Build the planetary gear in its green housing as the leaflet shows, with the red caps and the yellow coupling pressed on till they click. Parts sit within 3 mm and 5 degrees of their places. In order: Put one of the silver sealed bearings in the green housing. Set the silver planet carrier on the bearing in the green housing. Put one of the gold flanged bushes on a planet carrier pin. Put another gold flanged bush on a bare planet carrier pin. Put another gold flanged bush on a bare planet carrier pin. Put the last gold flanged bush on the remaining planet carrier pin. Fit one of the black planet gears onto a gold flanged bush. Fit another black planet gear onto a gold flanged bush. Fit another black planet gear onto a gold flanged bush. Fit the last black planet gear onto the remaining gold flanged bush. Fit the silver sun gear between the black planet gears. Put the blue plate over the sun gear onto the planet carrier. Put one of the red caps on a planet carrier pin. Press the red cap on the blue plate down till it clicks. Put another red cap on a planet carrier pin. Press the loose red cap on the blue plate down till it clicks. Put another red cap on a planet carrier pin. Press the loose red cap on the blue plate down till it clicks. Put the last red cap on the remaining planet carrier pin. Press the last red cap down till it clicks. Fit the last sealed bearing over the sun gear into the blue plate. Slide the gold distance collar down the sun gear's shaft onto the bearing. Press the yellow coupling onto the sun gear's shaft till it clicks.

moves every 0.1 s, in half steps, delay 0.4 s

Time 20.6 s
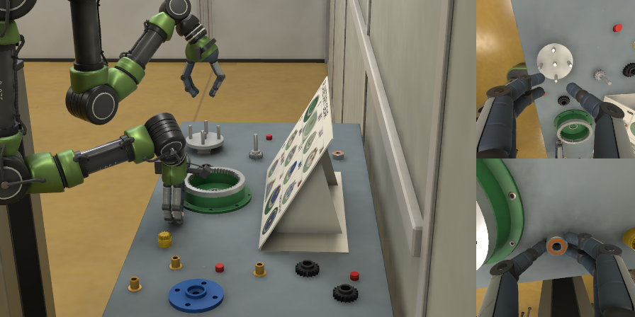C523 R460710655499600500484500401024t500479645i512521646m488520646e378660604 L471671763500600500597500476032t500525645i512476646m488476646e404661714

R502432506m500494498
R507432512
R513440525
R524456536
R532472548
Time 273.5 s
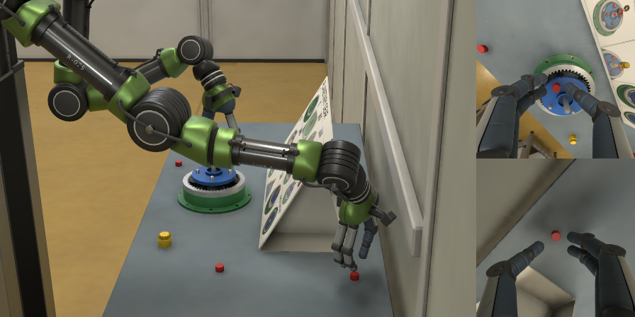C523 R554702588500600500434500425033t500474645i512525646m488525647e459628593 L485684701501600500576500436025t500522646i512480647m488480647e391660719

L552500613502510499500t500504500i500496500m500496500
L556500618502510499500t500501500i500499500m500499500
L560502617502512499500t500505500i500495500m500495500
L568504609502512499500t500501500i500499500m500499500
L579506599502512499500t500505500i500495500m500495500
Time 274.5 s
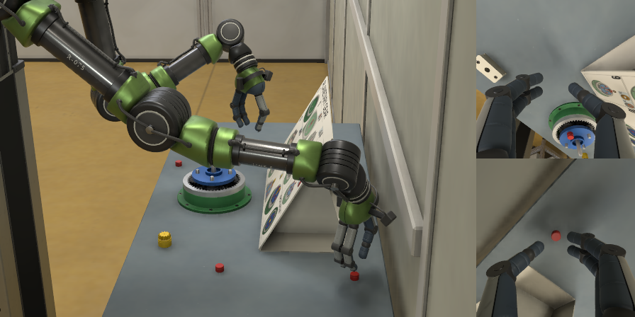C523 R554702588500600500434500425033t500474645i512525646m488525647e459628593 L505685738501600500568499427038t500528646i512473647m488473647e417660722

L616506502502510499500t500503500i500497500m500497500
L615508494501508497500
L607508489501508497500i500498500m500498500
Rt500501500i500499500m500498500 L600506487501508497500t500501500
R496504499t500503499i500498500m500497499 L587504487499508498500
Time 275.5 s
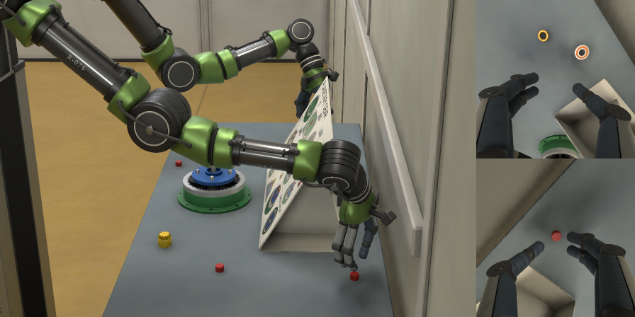C523 R554702588500600500434500425032t500475645i512524646m488524647e459629594 L548689747500600500557500418050t500534645i512467646m488467647e457645735

R497518499t500497502i500502501m500502501 L528538488
R496516499t500505498i500496499m500496499 L517540488
R496514499t500497501i500501501m500503501 L507536491
R496510499m500502501 L502528493501500497500
R494508500 L498518494
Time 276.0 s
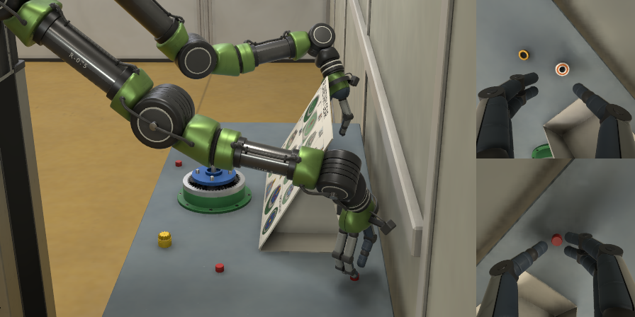C523 R554707589500600500434500425021t500481644i512520645m488519645e461626593 L561693744500600500555500416051t500535645i512466646m488467647e469636736

Rt500498501
hold
hold
hold
Rm500501500
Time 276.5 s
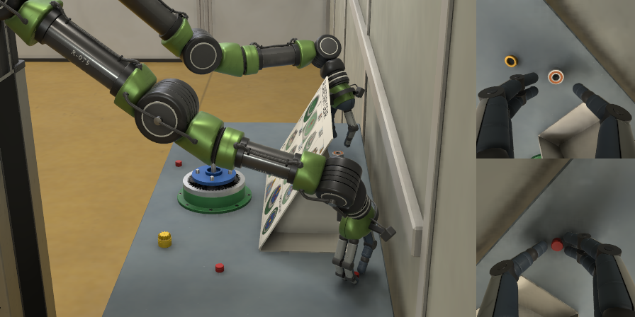C523 R554710589500600500434500425024t500479645i512520646m488520646e463624593 L563700743500600500554500416051t500535645i512466646m488467647e470635735

hold
L497496499
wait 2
Rm500501501
hold
Rt500499501
Rt500501500i500499500m500499500
Rt500505500i500496500m500495500
hold
Rt500505500i500496500m500495500
Rt500505500i500496500m500494500
Rt500505500i500496500 L497498499
R496500501500500500500t500505500i500496501m500494500
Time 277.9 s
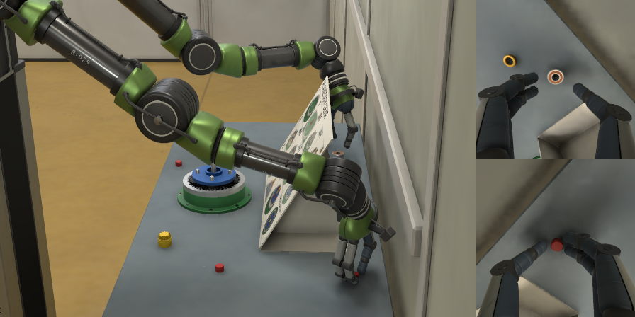C523 R554710589500600500434500425022t500480646i512519646m488519647e463623593 L563700743500600500554500416051t500535645i512466646m488467647e470635735

Rt500505500i500496500m500493499
Rt500503500i500495500m500493499
Rt500500499i500500499m500492499
Rt500504498i500497499m500495498
Rt500510495i500493497m500491496
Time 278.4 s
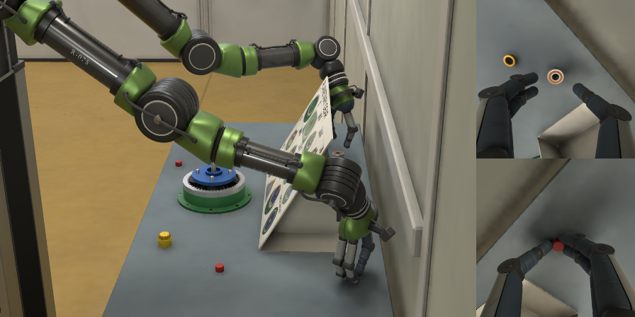C523 R554710588500600500434500425011t500487646i512514647m488517648e463623593 L563700743500600500554500416051t500535645i512466646m488467647e470635735

Rt500516493i500488495m500486494
Rt500517492i500487494m500485494
R496498501m500485494
Ri500488495m500484494
hold
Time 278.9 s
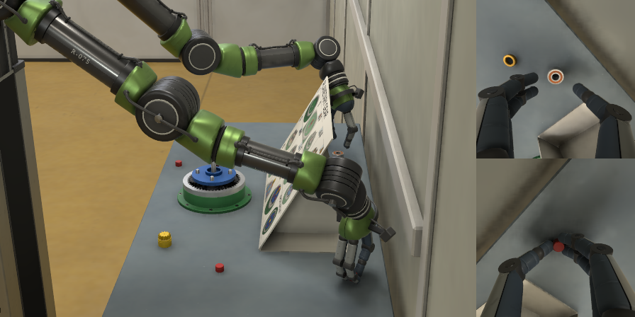C523 R554710588499600500434499425007t500490644i512512646m488516647e464623593 L563700743500600500555500416051t500535645i512466646m488467647e470635735

hold
R496490501t500513494i500489496m500485495
R494478502t500512495i500490496m500486495
R496462499t500511495i500491497
R493448498m500487496
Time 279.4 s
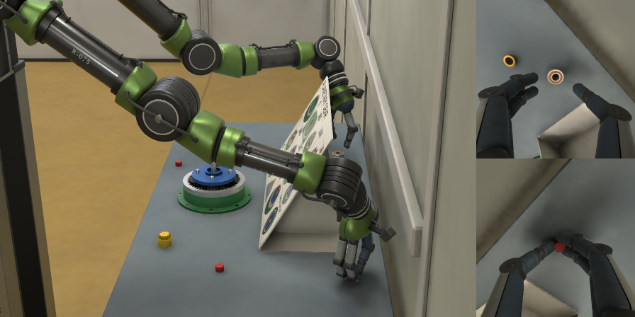C523 R554710588499600500434500425005t500491644i512511646m488516647e464623593 L563700743500600500555500416051t500535645i512466646m488467647e470635735

R493436498t500510496m500488496
R492428501i500491497
R490420502
R484420502
R468428501i500492497m500489496
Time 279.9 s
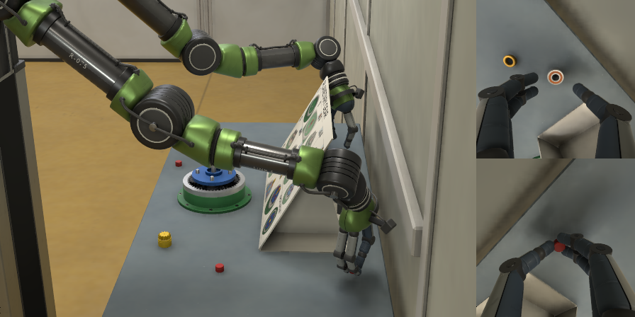C523 R554704589500600500434500425005t500491644i512511646m488515647e459628594 L563700743500600500555500416051t500535645i512466646m488467647e470635735

R449442501
R430460502
R418476504t500510496
R404488505
R391496506
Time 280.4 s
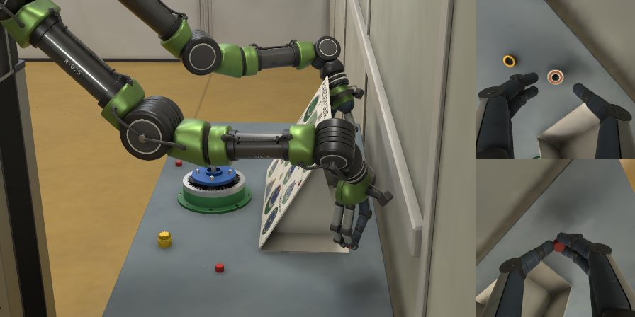C523 R551690589500600500434500425005t500490645i512511646m488515647e455633594 L563700743500600500554500416051t500535645i512466646m488467647e470635735

R378500504
R369500503
R365498503
R367498502
R371500502
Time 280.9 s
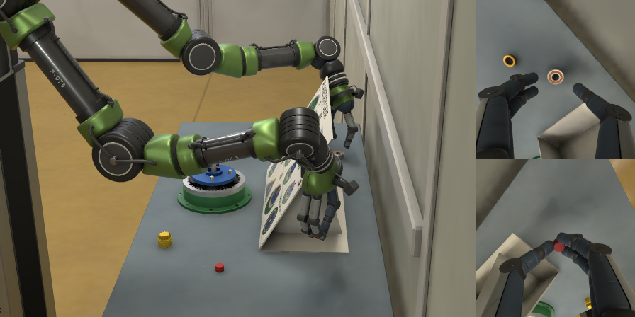C523 R532686590500600500434500425005t500490645i512510646m488515647e437647597 L563700743500600500554500416051t500535645i512466646m488467647e470635735

R376500505
R382500515
R389500528499502503500
R398500548
R413502566
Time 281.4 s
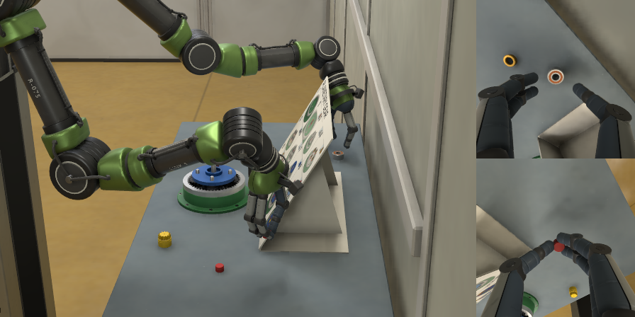C523 R506686591501600500434500425005t500490645i512510646m488515647e415657601 L563700743500600500555500416051t500535645i512466646m488467647e470635735

R433502586499500503500
R453500598
R471500608499500503500
R484500614
R489500621499500503500
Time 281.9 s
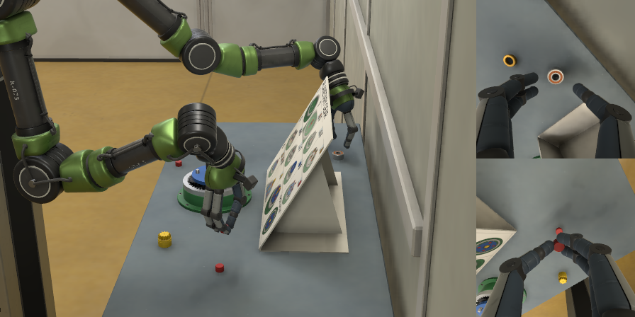C523 R487687600500600499433499426005t500490645i512510646m488515647e397661607 L563700743500600500555500416051t500535645i512466646m488467647e470635735

R492502629
R491502633499500503500
R489502634
R489500627
R491498620500500500500
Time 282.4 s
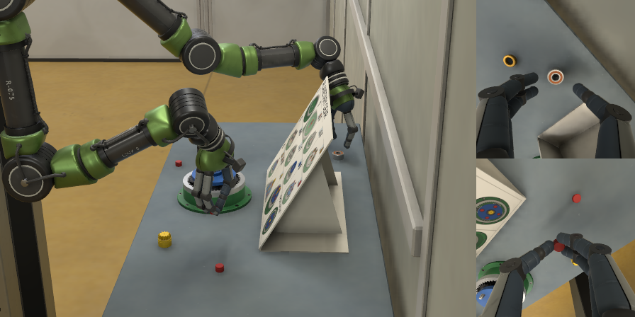C523 R484687623498600497433496426005t500490645i512510646m488515647e392661609 L563700743500600500554500416051t500535645i512466646m488467647e470635735

R491498610
R492496601498500501500
R491496586
R492496577
R494496564
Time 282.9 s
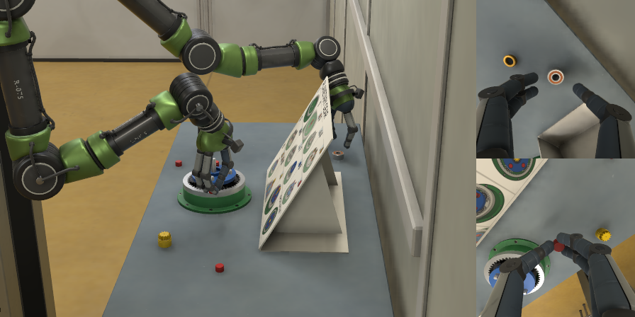C523 R482687648497600496433495426005t500490645i512510646m488515647e396661611 L563700743500600500554500416051t500535645i512466646m488467647e470635735

R495498557
R495498551
R496500546501500502500
R494502543
R495504540
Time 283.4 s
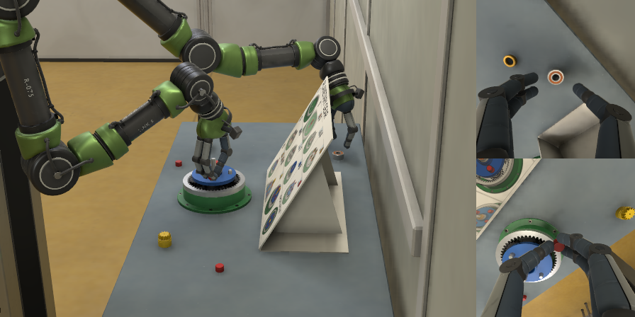C523 R481687664496600495433494426005t500490645i512510646m488515647e400660615 L563700743500600500554500416051t500535645i512466646m488467647e470635735

R493508534
R496514529
R497516520
R498516511
R499512503
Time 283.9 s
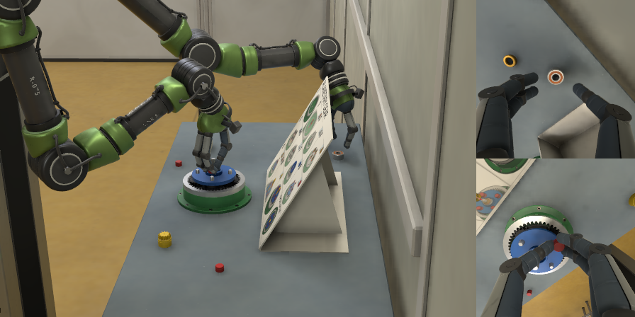C523 R481688673495600495433493426005t500490645i512510646m488515647e403660618 L563700743500600500554500416051t500535645i512466646m488467647e470635735

hold
R497502499
R497500499
hold
hold
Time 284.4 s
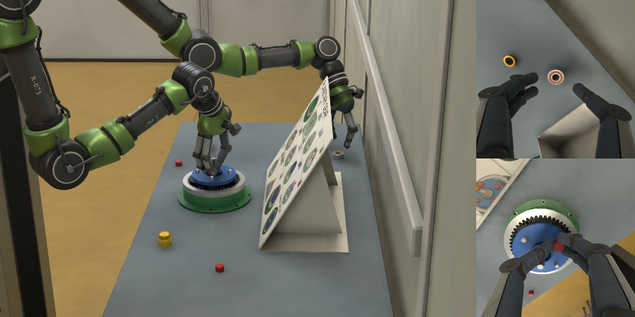C523 R481690676495600495433493426005t500490645i512510646m488515647e403660619 L563700743500600500554500416051t500535645i512466646m488467647e470635735

R499500496501500502500
hold
R499502496501500504500
R497502497502500506500
R497504499
R497504499502500506500
R499506498
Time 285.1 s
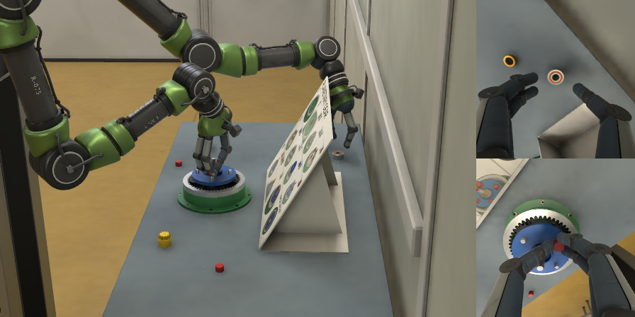C523 R481691675494600495433493426005t500490645i512510646m488515647e403659619 L563700743500600500555500416051t500535645i512466646m488467647e470635735

R499506496
R497506499t500509496i500493497m500488495
R497506499
R497508499
R497508499
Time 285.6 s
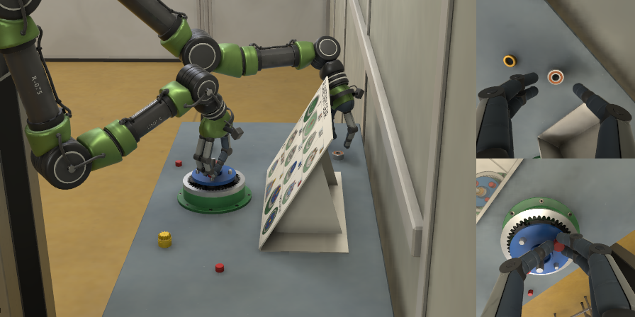C523 R481692675491600496434491426005t500490645i512510646m488515647e404659619 L563700743500600500554500416051t500535645i512466646m488467647e470635735

hold
hold
hold
R497500497t500507497i500495498m500492497
R494498496t500502499i500498499m500497499
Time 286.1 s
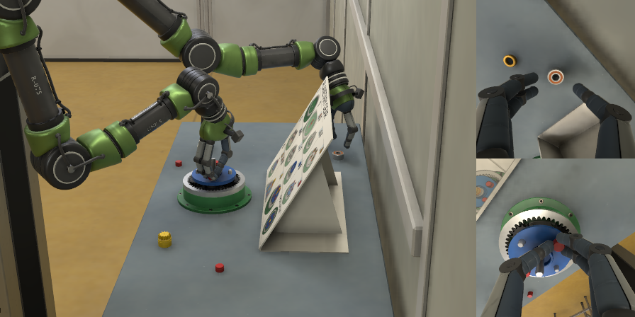C523 R481693675491600496434491426005t500490645i512510646m488514647e404659619 L563700743500600500554500416051t500535645i512466646m488467647e470635735

R494490496t500499500i500501500m500501500
R494484496
R494480496501502497500t500499500i500502500m500502500
R494480496502504495500t500501500i500501500m500500499
R492484495502504493500t500499500i500503500m500502500
R491488493504506492500t500500499i500501500m500500499
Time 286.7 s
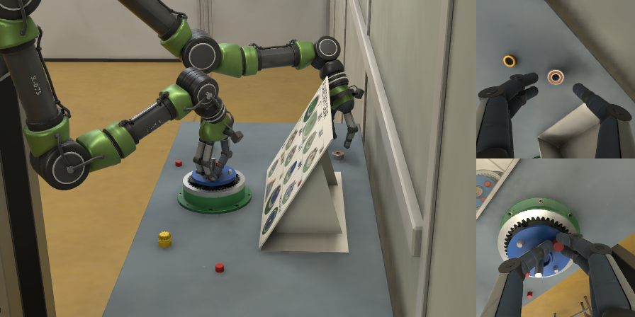C523 R480693675491600496434491426007t500488645i512510646m488515647e404659618 L563700743500600500555500416051t500535645i512466646m488467647e470635735

R489492493503506490500
R489496493503506490500t500499500m500496500
R490496495503506490500t500503499i500499499m500497499
R492498495t500508497i500495498m500494498
Rt500510497i500494498m500494498
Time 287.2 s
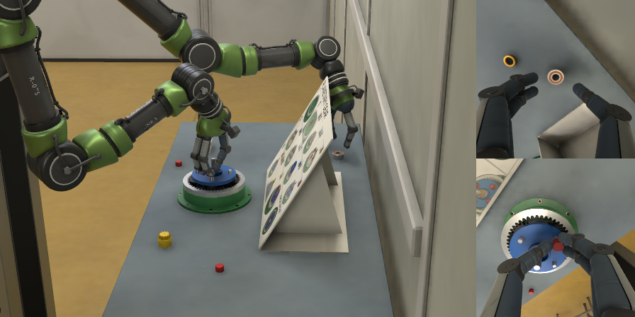C523 R480690674494600498432494427011t500487645i512513646m488517647e402660617 L563700743500600500554500416051t500535645i512466646m488467647e470635735

R497498497501502497500t500506498i500496499m500495498
R497498499t500506498i500496499m500494498
Rt500508497i500494498m500492497
Rt500514493i500488495m500486495
Rt500519489i500485493m500482492
